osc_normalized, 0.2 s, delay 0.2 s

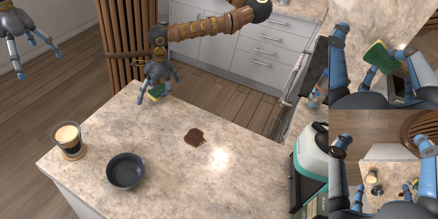R 474 -419 309, 0 0 -100, 0 100 0, 195, tips 0 -110 179, 109 0 179, 0 109 179, -109 0 179. L 476 70 62, 0 0 -100, -87 -50 0, 34, tips 0 27 178, 116 0 177, 0 -27 178, -119 0 176. Camera 1288 -86 800, -67 15 -72, 21 98 1

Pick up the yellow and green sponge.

[0.002, 0.001, 0.000, 0.000, 0.000, 0.000, -1.00, 0.000, 0.000, 0.000, 0.000, 0.000, 0.000, 0.000, 0.000, 0.000, 0.000, 0.000, 0.000, 0.240, 0.118, -0.009, 0.000, 0.000, 0.000, 0.80, 0.000, 0.000, 0.000, 0.000, 0.000, 0.000, 0.000, 0.000, 0.000, 0.009, 0.000, 0.003]
